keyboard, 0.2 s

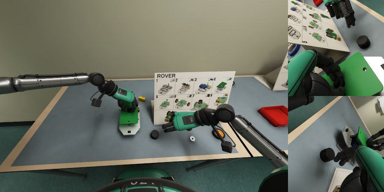R 154 458 206, -7 96 27, -99 -5 -9, 80, tips 15 -1 124, 24 94 125, 6 94 126, -10 40 66, -21 39 60. L -78 423 293, 2 100 -1, -100 2 -7, 17, tips 15 -30 124, 24 -61 125, 6 -63 125, -10 -43 56, -22 -42 51. Base. Head -2 42. Camera 1340, 0 73 68, 100 0 0

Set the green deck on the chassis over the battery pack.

L> x15
